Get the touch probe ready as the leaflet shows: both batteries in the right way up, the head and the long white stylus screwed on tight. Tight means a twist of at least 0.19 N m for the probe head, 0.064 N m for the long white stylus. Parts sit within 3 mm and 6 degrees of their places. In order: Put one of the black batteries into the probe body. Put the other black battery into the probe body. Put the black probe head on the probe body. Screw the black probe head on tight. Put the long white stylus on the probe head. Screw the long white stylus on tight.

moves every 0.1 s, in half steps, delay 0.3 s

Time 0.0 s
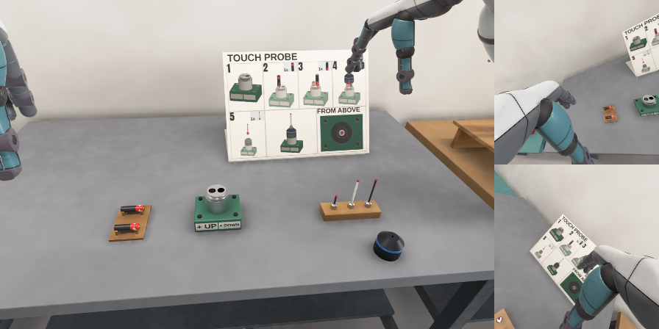C536 R566550403500600500454500589119t521487652i530630654m506630655e665569363 L432540322500600501546501411119t521514652i530370654m506370654e406570232

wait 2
R500502500 L500502500
Re505496497 Le499496494
Re507492495 Le501494490
Re508488494 L500500500e500490487
Re509488492 Le502490486
Re510486491 Le501490483
Re513484487 Le503486481
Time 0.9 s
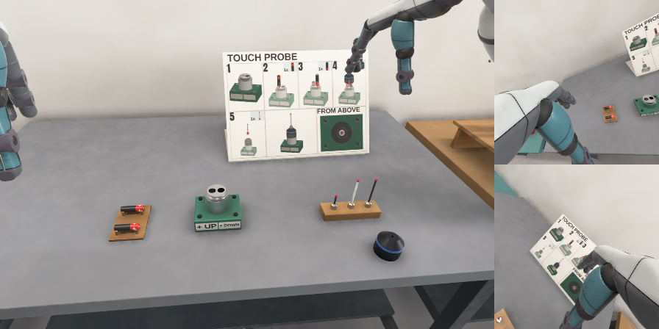C536 R566551403500600500454500589119t521487652i530630654m506630655e666568363 L432540322500600500546501411119t521514652i530370654m506370654e406569231

R500504500e515482489 Le502486478
Re516480487 Le501484477
Re516480487 Le502482476
Re516476487 Le502480476
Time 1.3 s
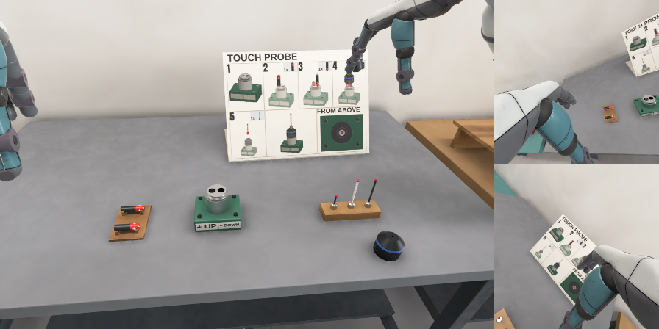C536 R566551403500600500454500589119t521487652i530630654m506630655e668565361 L432541322500600500546500411119t521514652i530370654m506370654e406567228

R500502500e516476487 L500502500e502480476
Re516478487 Le504482477
Re514474486 Le503478474
Re516472484 Le502474473
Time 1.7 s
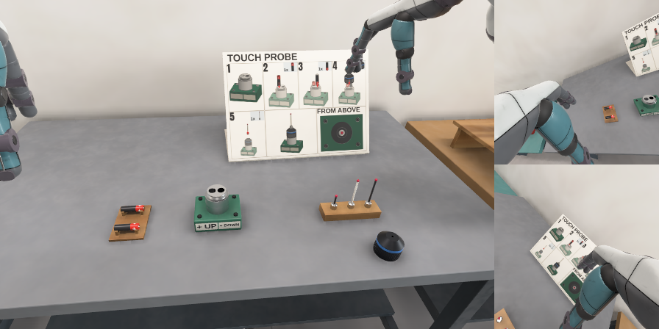C536 R566551403500600500454500589119t521487652i530630654m506630655e671561358 L432540322500600500546501411119t521514652i530370654m506370654e407563223

Re514472486 Le503476474
Re514472486 Le503476474
Re514472486 Le503474474
Re514472486 Le503474474
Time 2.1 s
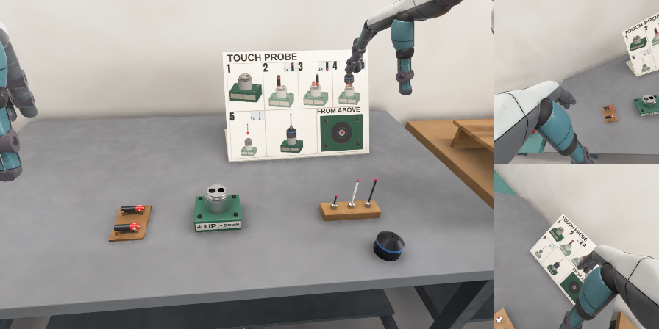C536 R566551403500600500454500589119t521487652i530630654m506630655e674556355 L432541322500600500546500411119t521514652i530370654m506370654e407559218

Re514472486 Le505474475
Re513470485 Le505472475
Re513468485 Le506470474
Re513466485 Le506468474
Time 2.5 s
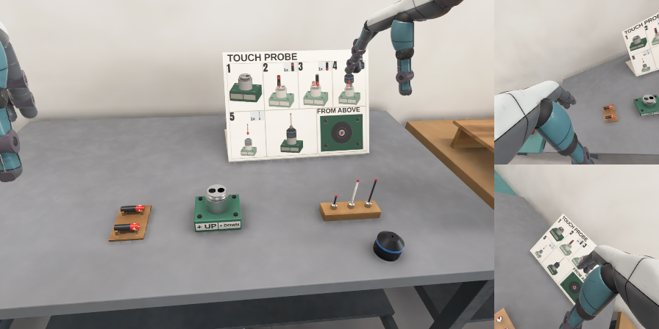C536 R566551403500600500454500589119t521487652i530630654m506630655e677550353 L432541322500600500546500411119t521514652i530370654m506370654e408554213

R500500500e513466485 Le506466474
Re510468485 L500500500e506468474
Re509472486 L500498500e507472480
R500498500e506478490 Le504480485
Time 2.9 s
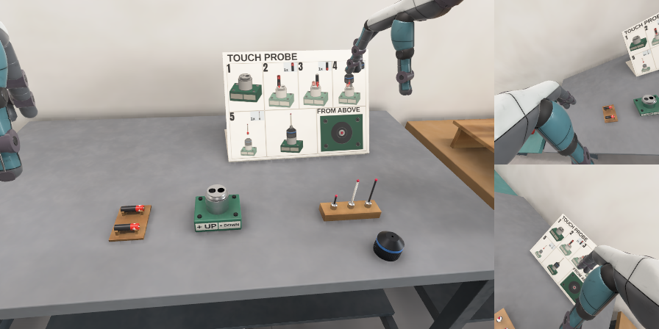C536 R566551403500600500454500589119t521487652i530630654m506630655e679543350 L432541322500600500546500411119t521514652i530370654m506370654e409547208

Re505484494 L500500500e503486490
Le502488491
R500496500 L500496500
hold
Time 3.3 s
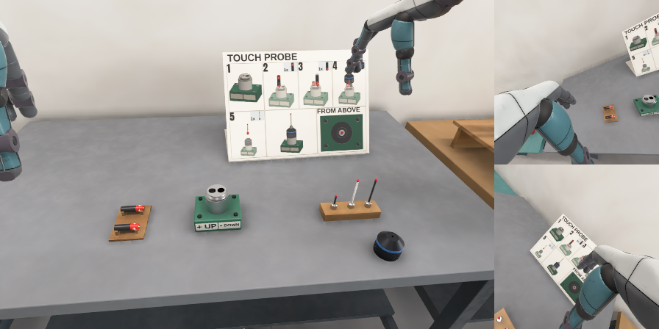C536 R566551403500600500454500589119t521487652i530630654m506630655e681538347 L432541322500600500546500411119t521514652i530370654m506370654e410542204

hold
hold
hold
hold
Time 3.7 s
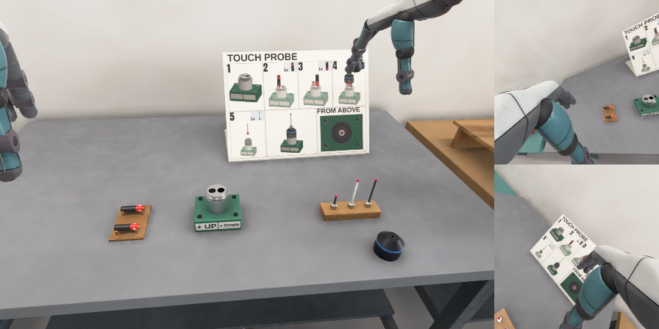C536 R566551403500600500454500589119t521487652i530630654m506630655e681536346 L432541322500600500546500411119t521514652i530370654m506370654e411540203

hold
Li498500500m500512500
Li495500500m500542491
R500500500 Li493500499m501567464
Li494500499m502559446
Lm501532454
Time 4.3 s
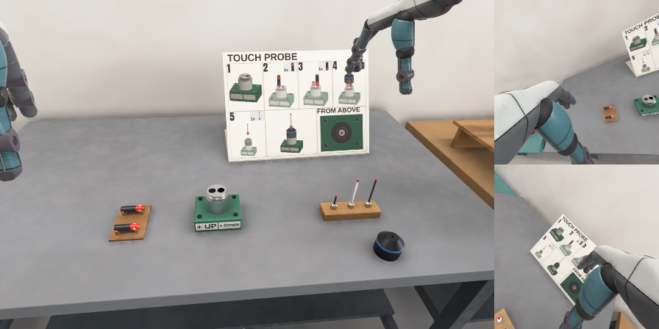C536 R566551403500600500454500589119t521487652i530630654m506630655e681536346 L432541322500600500546500411119t521514652i530370654m506372655e411540203

Lm501509473
hold
Lm501500495
hold
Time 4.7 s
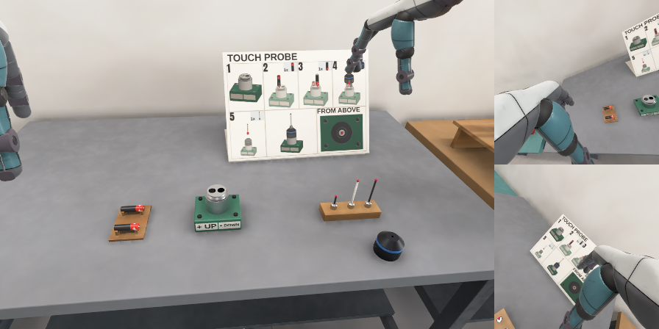C536 R566551403500600500454500589119t521487652i530630654m506630655e681536346 L432540322500600500546501411086t521514652i522371653m507444604e411540203

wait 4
Ri502500500m501500500
Ri503500500m502500500
Ri503500500m503500500
hold
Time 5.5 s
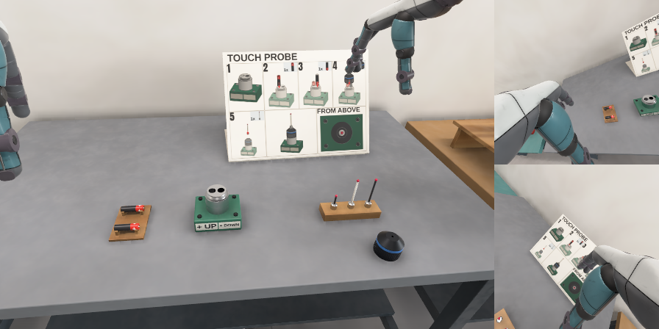C536 R566551403500600500454500589119t521487652i530630654m506630655e681536346 L432540322500600500546501411085t521514652i522371653m509445593e411540203

hold
hold
hold
hold
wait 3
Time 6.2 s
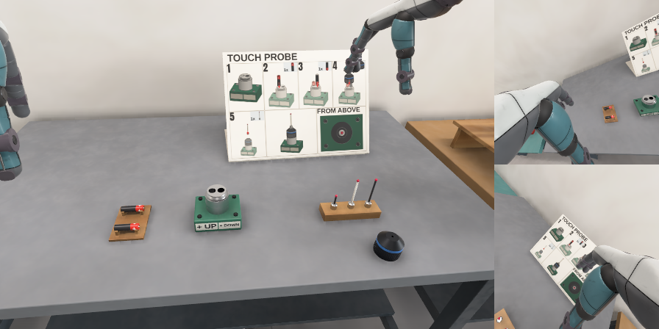C536 R566551403500600500454500589119t521486652i533629654m509630655e681536346 L432540322500600501546501411085t521514652i522371653m509445593e411540203

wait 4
R498504496t500502501i500495501m500498500 L501510506500502503500t500498501i499509502
R498512490t500505501i500492501m500494500 L501524514499504507500t500495501i500513502
R495524481t500508501i500490500m500491500 L505548528497508513500t500492501i500514501
R492534472500498500500t500510501i501490500m500490500 L507568542495512519500t500489501i500512500
R487546463t500512501i501490500m500490500 L507586550495514525500t500488501i500510500
R485556456500498500500i500490500m500489500 L508594556495516527500i500510498
R484560450500496500500i500495500m500489500 L508598556497516529500t500495499i501511492e515534528
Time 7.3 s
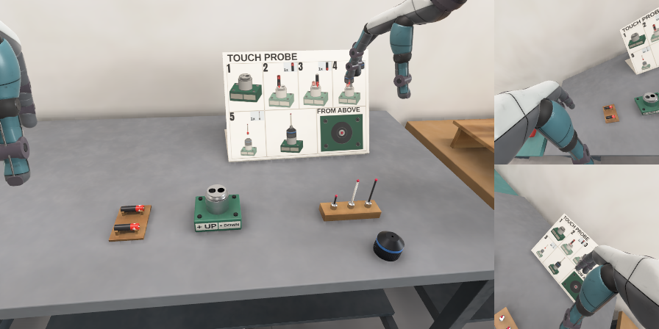C536 R566553401500600500454500589112t521490653i533621655m509625654e682537346 L432545325495600500544502410075t521510653i522384655m509445593e411542204

R484562448t500501498i500496500m500495500 L509598557500516528500t500494499i502511486e517534527
R482560446t500504499m500496500 L509596555500516528500t500492499i503509483
R481562448499498502500t500502499 L510598553500516528500t500492498i502509489
R484556453t500504500 L508596553501516530500t500490492i501509495
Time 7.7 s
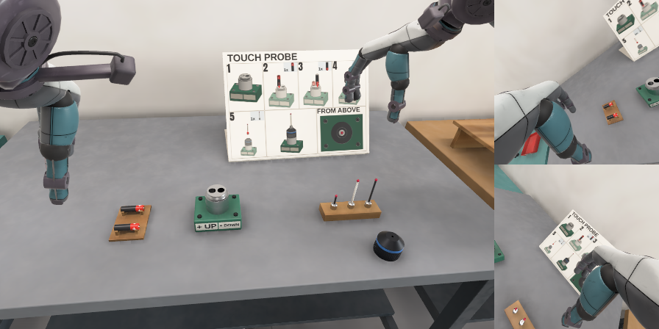C536 R563564393501600501452500588087t522503654i534609655m509611654e684540344 L433564336477597497533505406055t522498654i522398652m509445593e414549212

R488550459500496500500i500498500m500499500 L509600552503516528500t502489484i501510499
R488546464t500509500i500495500m500495499 L510594547502514525500t502489482i501505500e522540521
R490542471t500501500i500499500m501500500 L509588539503512521500t502491488i501504500e520534517
R492540478t499500500i500501500m500501500 L504576529504508517500t500491495i500502500e516530508
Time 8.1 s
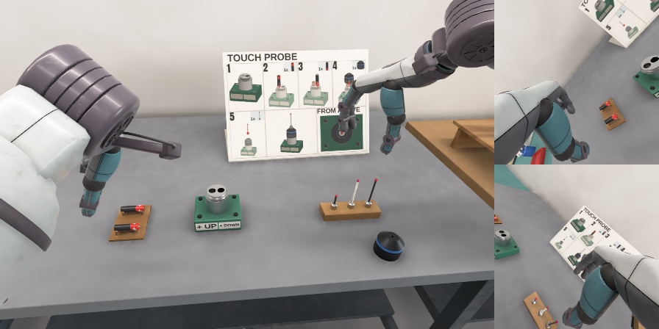C536 R559576382500600501451500587082t522506653i534607655m509608654e685545342 L434583347459591500521510403038t522487651i525411635m509445593e418557218

R496536486t500498500i500503500 L503568518504506511500t500490499
R498532493m500501500 L501556508
R500524497 L500544503500502503500t500497499
R501516498 L500530500t500498499
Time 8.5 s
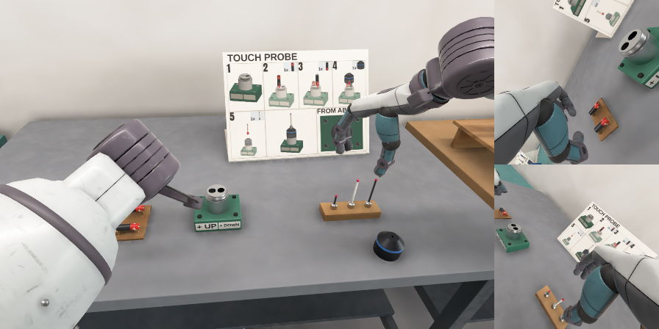C536 R557585376500600501450499586076t521510653i534605655m509606654e684549340 L435600356446584505511513402021t524474634i526418635m509445593e422565222

R500510500 L502518501502500501500t500502499i500501499
L502508501t501498499i501505499m500501497
R500502500 Lt500501500i500501500m500501500
Lt500497499i500502499m500500499
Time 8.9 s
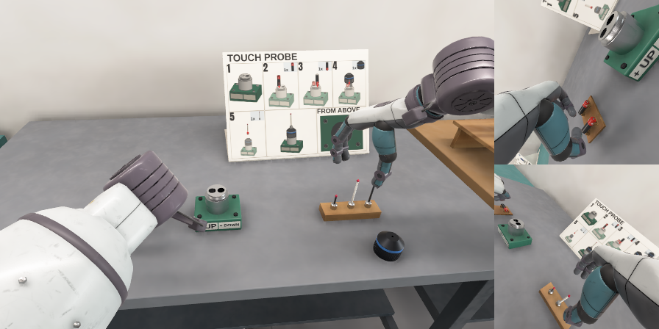C536 R557590375500600501450499586077t522509653i534607655m509607654e685551339 L435610357443582506510514401014t524466633i526418635m509445593e424569221

Lt500499501i500497501m500500501
Li500498501
L500506500
L500514500
L500522500
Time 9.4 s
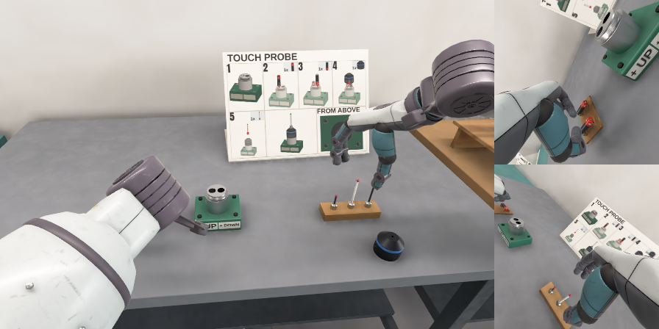C536 R557591375500600501450499586078t522509653i534607655m509607654e685551339 L435611357443582507510515402011t524465632i526421634m509446592e425570221

L500524500
L500524500
L500522500
L500516500
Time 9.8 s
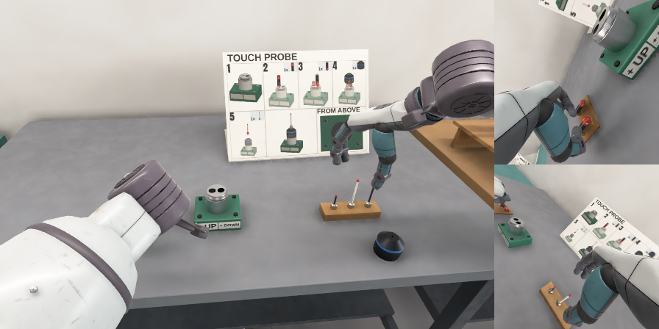C536 R557590375500600501450499586078t522509653i534607655m509607654e685551339 L435613357443582506510515402012t524465633i526419635m509446592e425571221

L500510500
L500506500
hold
hold
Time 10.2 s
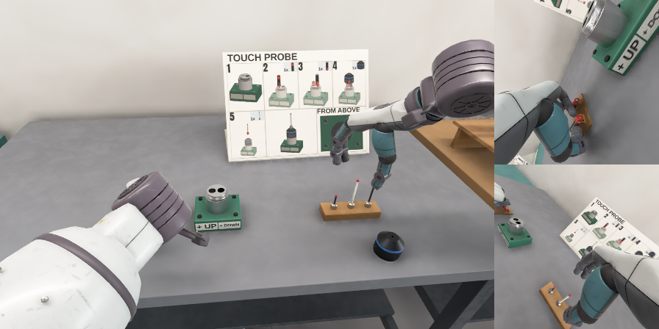C536 R557590375500600501450499586078t522509653i534607655m509607654e685551339 L435618357443582506510514402012t524465633i526419635m509446592e426573221

hold
Lt500497500i500504500
Lt500495500i500505500
Li500505500
Li501505500
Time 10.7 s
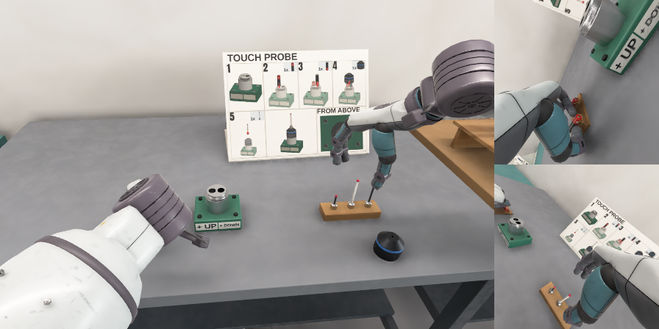C536 R557590375500600501450499586078t522509653i534607655m509607654e685551339 L435619357443582507510515402012t524465633i526419635m509446592e426573221

Li501505500
Lt500498500i501505500
Lt500497500i501505500
Lt500500499i500501499
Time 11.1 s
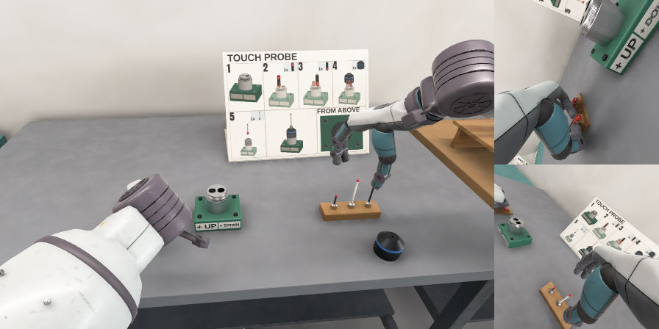C536 R557590375500600501450499586078t522509653i534607655m509607654e685551339 L435619357443582506510515402004t524460633i527425636m509446592e426573221

Lt500498498i500502498m500500498
Li500503498m500501496
Lt500496499
L500498500m500500496e496492502
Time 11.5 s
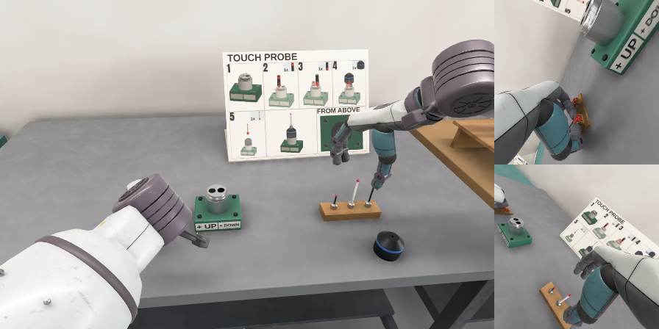C536 R557590375500600501450499586078t522509653i534607655m509607654e685551339 L435619357443582506510515402002t524460633i527428636m509446592e426573221

L500494500i501503499m500500496
L500488500t501497499i501504499m500500496
L500486500m500500496
L500480500
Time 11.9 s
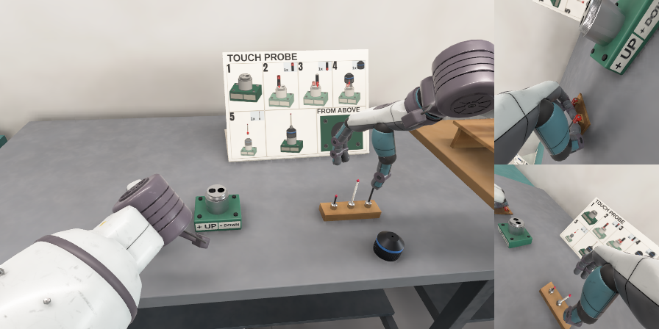C536 R557590375500600501450499586078t522509653i534607655m509607654e685551339 L435618357443582506510515402001t524459633i527429635m509446587e426573221

L500474500m500499497
L502466501
L502466501
L500472500
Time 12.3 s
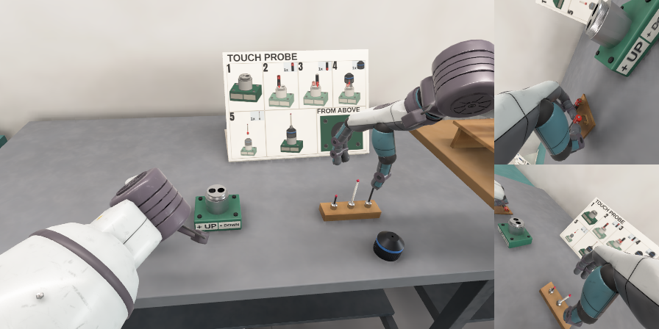C536 R557590375500600501450499586078t522509653i534607655m509607654e685551339 L435615357443582507510515402001t524459633i527429636m509446583e425571221

L500484500
hold
hold
L500500500
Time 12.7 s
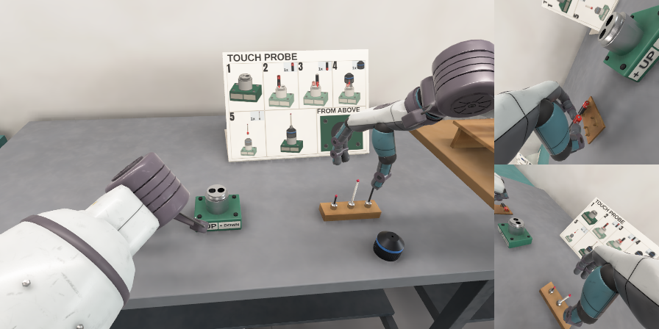C536 R557590375500600501450499586078t522509653i534607655m509607654e685551339 L435609357443582507510515402001t524459633i527429636m509445581e425569221

hold
L503498500500500497500
L509494502501502490500
L517488504500502482500
L528484507499504470500
L535480511499504460500e493486502
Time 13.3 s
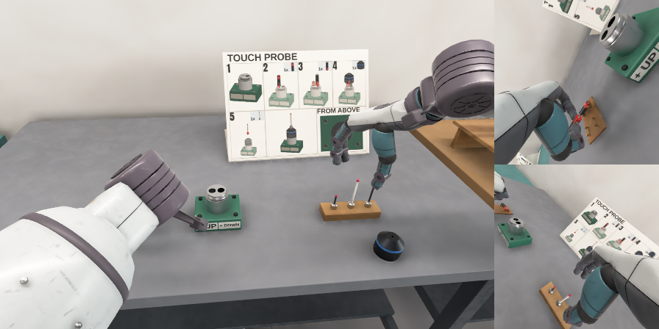C536 R557590375500600501450499586078t522509653i534607655m509607654e685551339 L435609357444582506510514402001t524459633i527429636m509445581e424569222

L541478510500506453500e492486501
L544474513499506448500e494490501
L545476512499506445500e497496500
L544474513501504446500
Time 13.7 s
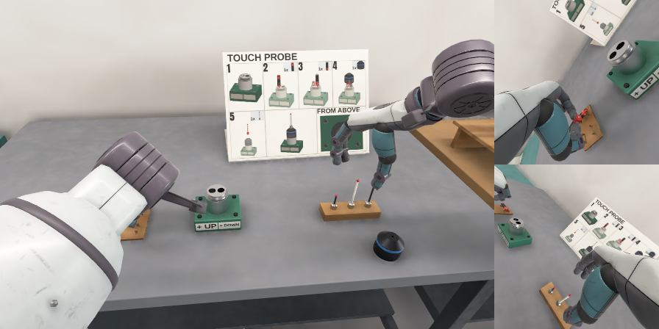C536 R557590375500600501450499586078t522509653i534607655m509607654e685551339 L441606358460591507510512401001t524459633i527429636m509445581e424567222

L544478513501504446500
L545478514501504446500
L545478514499504448500
L545482514499502448500
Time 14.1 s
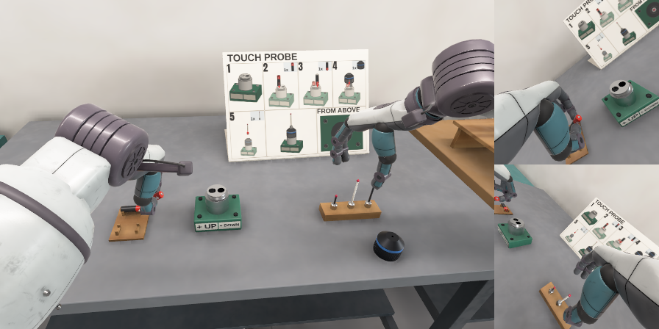C536 R557590375500600501450499586078t522509653i534607655m509607654e685551339 L452601361495600508510508401001t524459633i527429636m509445581e423566222

L545482514499502448500
L547484513499502448500
L545486512500502450500
L539486512500500453500
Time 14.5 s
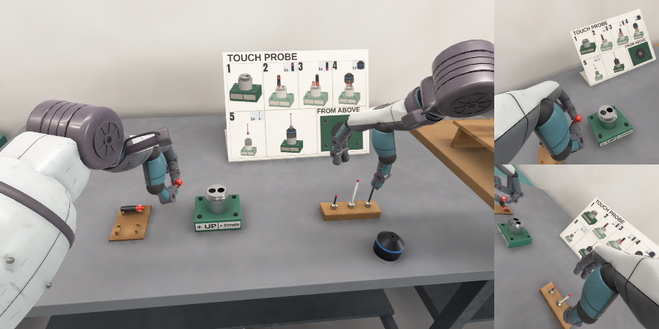C536 R557590375500600501450499586078t522509653i534607655m509607654e685551339 L463596364531595507510504401001t524459633i527429636m509445581e425569224

L535488511501500459500
L531492510499500463500
L528494507500500469500
L523502506499498476500e514520502
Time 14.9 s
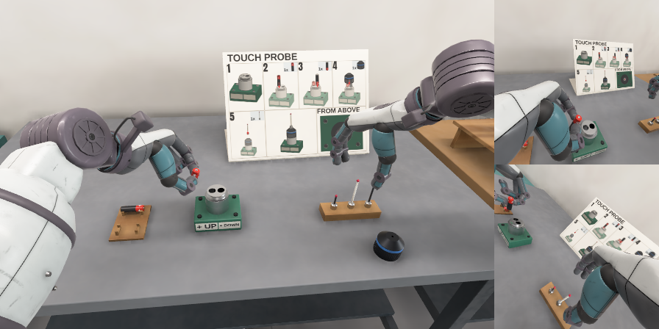C536 R557590375500600501450499586078t522509653i534607655m509607654e685551339 L473592366562578506510501400001t524459633i527429636m509445581e429575226

L517512504500498484500
L510520503501500490500
L504518501
L500510500
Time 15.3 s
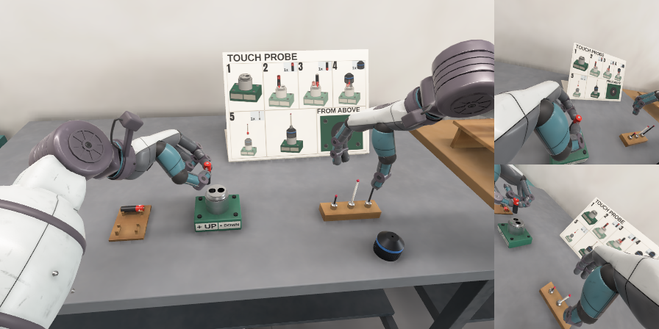C536 R557590375500600501450499586078t522509653i534607655m509607654e685551339 L480590368577563506510498401001t524459633i527429636m509445581e433581227

hold
hold
L500500500
hold
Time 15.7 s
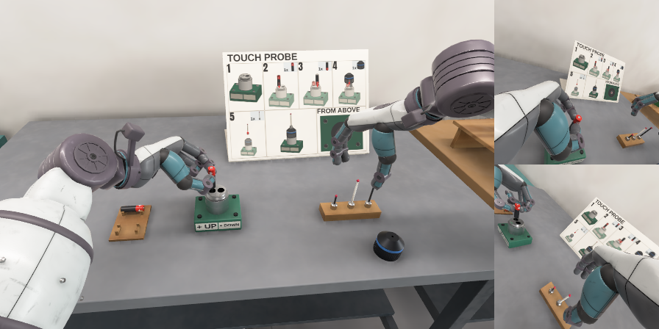C536 R557590375500600501450499586078t522509653i534607655m509607654e685551339 L481593368580559506510498400001t524459633i527429636m509445581e435583227

L500502500
L500504500500500497500
L498506499
L498508499503500497500
L497508500
L500510500
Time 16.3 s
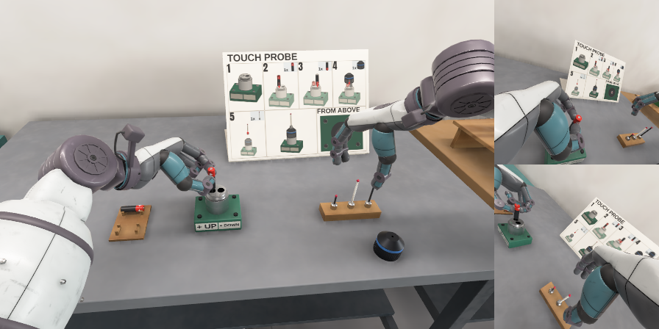C536 R557590375500600501450499586078t522509653i534607655m509607654e685551339 L481594368580559506510498400001t524459633i527429636m509445581e435584227

L500508500
L500512500
L500516500
L500518500
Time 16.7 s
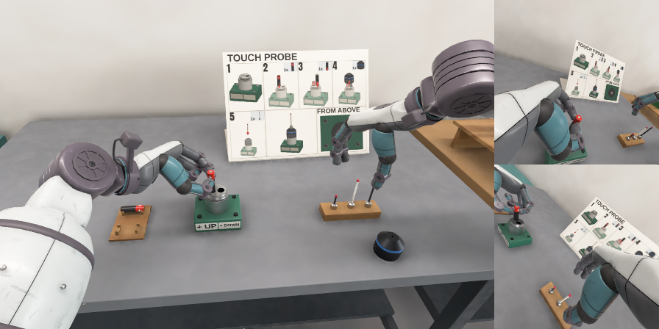C536 R557590375500600501450499586078t522509653i534607655m509607654e685551339 L481596368581558507510499400001t524459633i527429636m509445581e436585226

L500516500
L500510500
L500506500
hold
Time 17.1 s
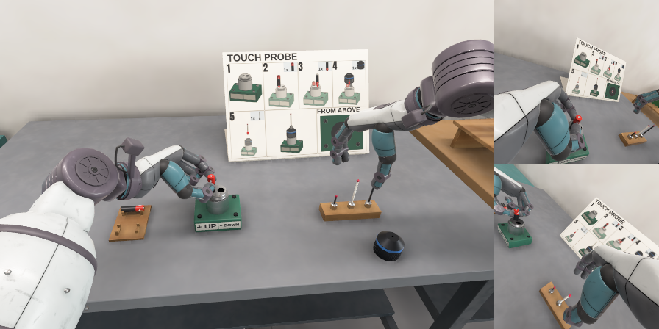C536 R557590375500600501450499586078t522509653i534607655m509607654e685551339 L481599368581558507510499400001t524459633i527429636m509445581e437586226

hold
hold
Lt500498500i500502499
Lt499500500i500501500
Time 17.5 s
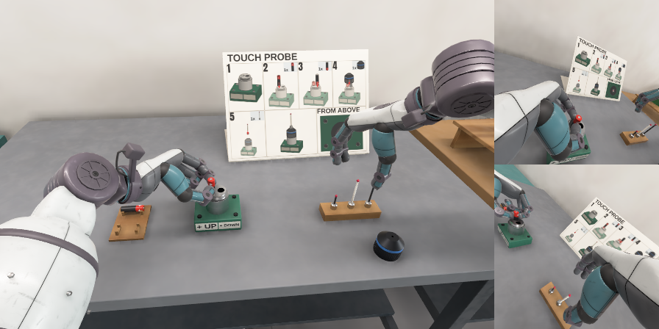C536 R557590375500600501450499586078t522509653i534607655m509607654e685551339 L481600368581558507510499400001t524459633i527429636m509445581e437587226

Lt500501500i500499500
hold
Lt501501500i500498500
hold
Lt500505499i499495499m500500501
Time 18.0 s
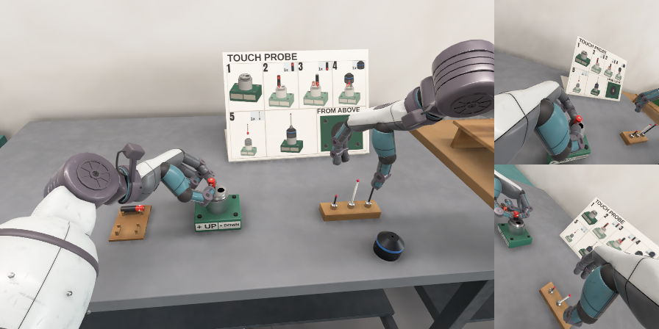C536 R557590375500600501450499586078t522509653i534607655m509607654e685551339 L481600368581558507510499400002t524460634i527429636m509445581e437587226

Lt500507499i499491499m500500505
Lt500505500m500500508
Li499495500m500500508
Lt500499500m500500506
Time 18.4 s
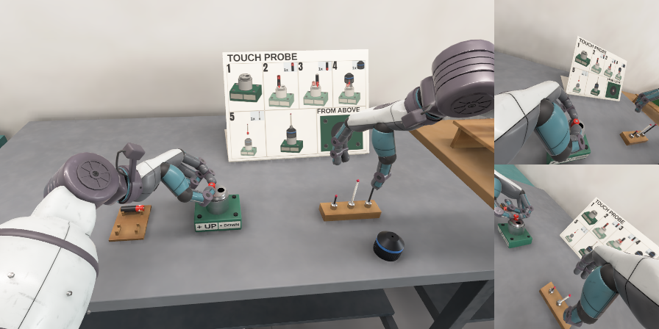C536 R557590375500600501450499586078t522509653i534607655m509607654e685551339 L481600368581558507510499400005t525462633i527426636m509445582e437587226

hold
L500494500m500500502
L496484499
L487470500
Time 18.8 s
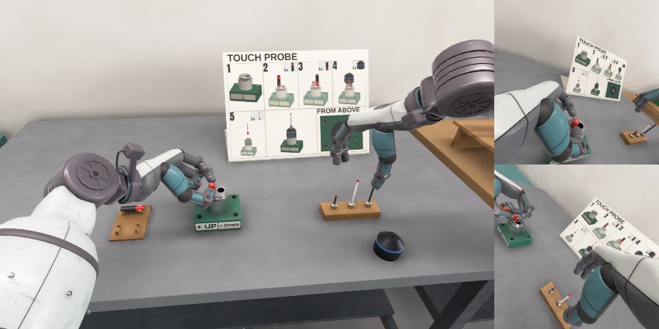C536 R557590375500600501450499586078t522509653i534607655m509607654e685551339 L481600368581558507510499400014t524466633i526418635m509446591e437587226

L480458499
L462462499499500507500
L433478502496500517500
L411498504494500526500
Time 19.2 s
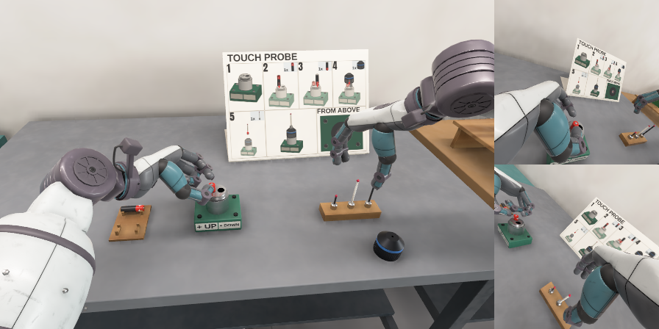C536 R557590375500600501450499586078t522509653i534607655m509607654e685551339 L480597368581558507510499400013t524465633i526418635m509446592e436586226

L403514507493502530500e472450515
L400524508493502533500
L396524507493502536500
L401524506493500536500
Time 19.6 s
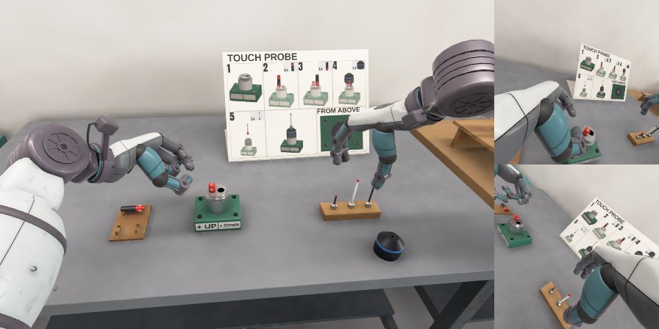C536 R557590375500600501450499586078t522509653i534607655m509607654e685551339 L468592368575566506510498401013t524465633i526418635m509446592e432579227

L410526505493500533500
L427534504494502526500
L446542502496502520500
L467548502497500513500
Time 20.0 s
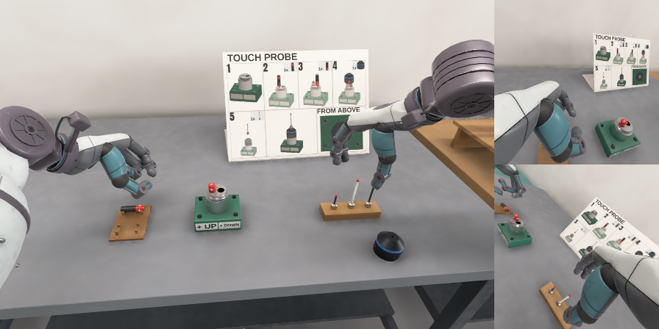C536 R557590375500600501450499586078t522509653i534607655m509607654e685551339 L446598370558582502510495401013t524465633i526418635m509446592e428570231

L485542503
L493534502500500503500
L497524500500500503500
L498514499
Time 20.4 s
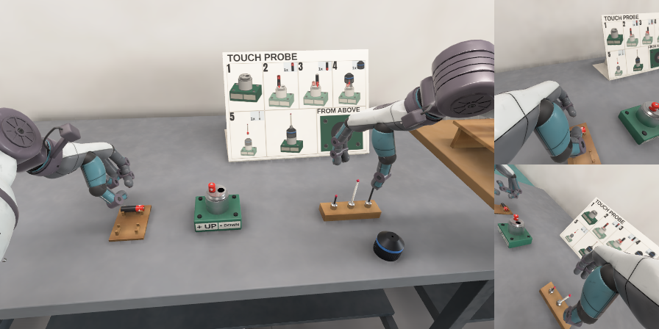C536 R557591375500600501450499586078t522509653i534607655m509607654e685551339 L434607370546589498510493401013t524465633i526418635m509446592e428568234

hold
hold
hold
L500506500
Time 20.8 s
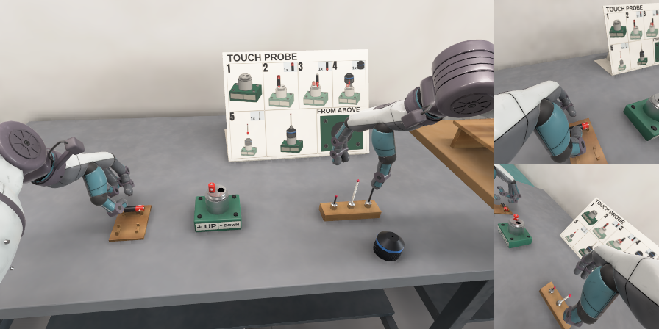C536 R557590375500600501450499586078t522509653i534607655m509607654e685551339 L433612370544590498510493401013t524465633i526418635m509446592e429570234

L502514501
L502522501e501502498
L500524500
L498522499500498500500
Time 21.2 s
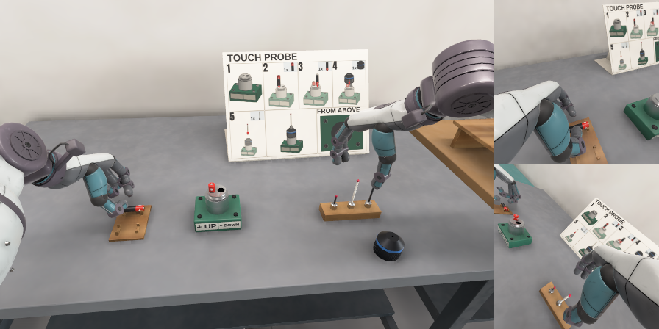C536 R557590375500600501450499586078t522509653i534607655m509607654e685551339 L433613370544590498510493401013t524465633i526418635m509446592e429570234

L500522500
L500516500
L500510500
L502504501
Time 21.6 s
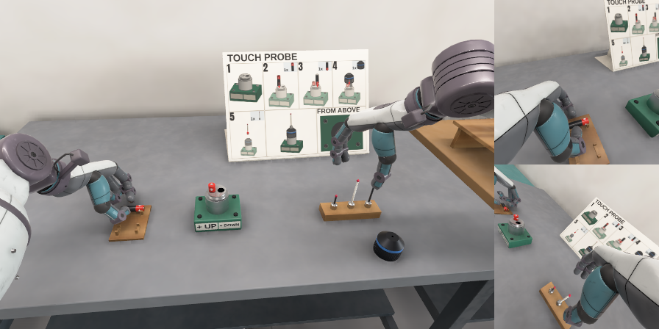C536 R557590375500600501450499586078t522509653i534607655m509607654e685551339 L433618370544590498510493401013t524465633i526418635m509446592e429571234

hold
hold
hold
Lt500497500i501503500
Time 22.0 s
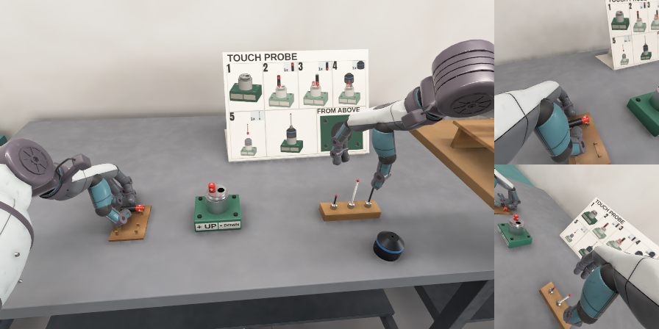C536 R557590375500600501450499586078t522509653i534607655m509607654e685551339 L433619370544590499510493401013t524465633i526418635m509446592e430572234

Lt500496500i501505500
hold
Lt500497500i500505500
Li500505500
Li500505500
Lt500497500i501505500
